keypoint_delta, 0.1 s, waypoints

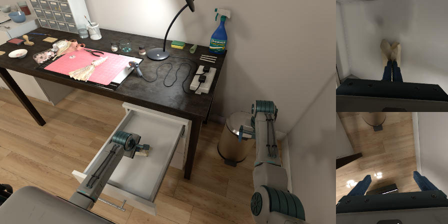R 394 702 474, 14 99 -7, 86 -16 -48, 110. L -160 819 517, 13 92 38, -31 40 -86, 2. Head 21 46. Camera 1371, 0 72 69, 100 0 0

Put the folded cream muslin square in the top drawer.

R501500500 L496501489500501499500502499 E502501
